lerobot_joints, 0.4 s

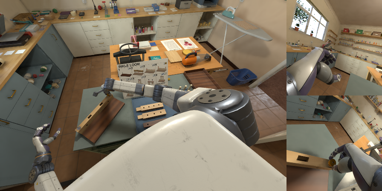R joints 41 19 -54 73 18 -59 43, 651 -96 957, 1 1 -100, 100 8 1, 3, tips 3 34 125, 29 59 125, 6 45 74, -10 41 66, -22 40 59. L joints -1 10 15 78 -56 36 116, 580 290 1007, 68 -67 -31, -70 -46 -55, 46, tips 15 -16 124, 20 -77 125, 4 -77 125, -13 -78 121, -28 -80 109. Torso joints 911. Base. Camera 106 -44 1611, 45 -34 -83, -61 -79 0
{"right_j1.pos": 41.0, "right_j2.pos": 18.5, "right_j3.pos": -54.2, "right_j4.pos": 73.5, "right_j5.pos": 18.0, "right_j6.pos": -58.9, "right_j7.pos": 42.9, "right_grip.pos": 3, "right_thumb_x.pos": 2.7, "right_thumb_y.pos": 34.0, "right_thumb_z.pos": 125.2, "right_index_x.pos": 28.6, "right_index_y.pos": 58.7, "right_index_z.pos": 125.5, "right_middle_x.pos": 6.4, "right_middle_y.pos": 44.8, "right_middle_z.pos": 74.4, "right_ring_x.pos": -9.8, "right_ring_y.pos": 41.3, "right_ring_z.pos": 65.9, "right_little_x.pos": -21.6, "right_little_y.pos": 39.8, "right_little_z.pos": 59.5, "left_j1.pos": -1.1, "left_j2.pos": 9.5, "left_j3.pos": 15.3, "left_j4.pos": 77.7, "left_j5.pos": -56.3, "left_j6.pos": 35.6, "left_j7.pos": 115.5, "left_grip.pos": 48, "left_thumb_x.pos": 15.0, "left_thumb_y.pos": -16.2, "left_thumb_z.pos": 124.3, "left_index_x.pos": 20.5, "left_index_y.pos": -77.1, "left_index_z.pos": 125.5, "left_middle_x.pos": 3.8, "left_middle_y.pos": -77.4, "left_middle_z.pos": 125.0, "left_ring_x.pos": -12.7, "left_ring_y.pos": -77.7, "left_ring_z.pos": 121.2, "left_little_x.pos": -27.5, "left_little_y.pos": -80.2, "left_little_z.pos": 108.8, "t1.pos": 911.3, "forward.pos": 0.0, "left.pos": 0.0, "turn_left.pos": 0.0}

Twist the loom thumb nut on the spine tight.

{"right_j1.pos": 41.0, "right_j2.pos": 18.5, "right_j3.pos": -54.3, "right_j4.pos": 73.5, "right_j5.pos": 18.0, "right_j6.pos": -59.0, "right_j7.pos": 43.0, "right_grip.pos": 1, "right_thumb_x.pos": 17.3, "right_thumb_y.pos": 39.9, "right_thumb_z.pos": 122.2, "right_index_x.pos": 18.6, "right_index_y.pos": 53.6, "right_index_z.pos": 122.6, "right_middle_x.pos": 6.3, "right_middle_y.pos": 44.7, "right_middle_z.pos": 74.4, "right_ring_x.pos": -9.8, "right_ring_y.pos": 41.3, "right_ring_z.pos": 66.0, "right_little_x.pos": -21.5, "right_little_y.pos": 39.8, "right_little_z.pos": 59.6, "left_j1.pos": -1.1, "left_j2.pos": 9.5, "left_j3.pos": 15.3, "left_j4.pos": 77.7, "left_j5.pos": -56.3, "left_j6.pos": 35.6, "left_j7.pos": 115.5, "left_grip.pos": 48, "left_thumb_x.pos": 14.9, "left_thumb_y.pos": -16.3, "left_thumb_z.pos": 124.3, "left_index_x.pos": 20.5, "left_index_y.pos": -77.1, "left_index_z.pos": 125.4, "left_middle_x.pos": 3.8, "left_middle_y.pos": -77.7, "left_middle_z.pos": 125.2, "left_ring_x.pos": -12.8, "left_ring_y.pos": -77.4, "left_ring_z.pos": 121.2, "left_little_x.pos": -27.8, "left_little_y.pos": -79.9, "left_little_z.pos": 109.6, "t1.pos": 911.3, "forward.pos": 0.1, "left.pos": 0.1, "turn_left.pos": 0.0}
